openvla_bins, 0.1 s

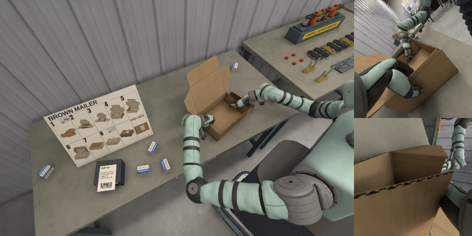R 334 -87 1094, -48 -5 88, -73 57 -37, 0, tips 13 33 104, 17 43 105, 4 42 105. L 174 38 981, 17 42 89, -72 67 -17, 29, tips 12 -18 104, 18 -59 103, 3 -60 103. Base. Camera 896, -2 -56 -83

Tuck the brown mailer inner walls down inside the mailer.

128 128 129 128 128 128 0 128 128 128 128 128 128 128 128 128 127 130 130 124 125 130 0 128 128 128 128 128 128 128 128 128 128 128 128
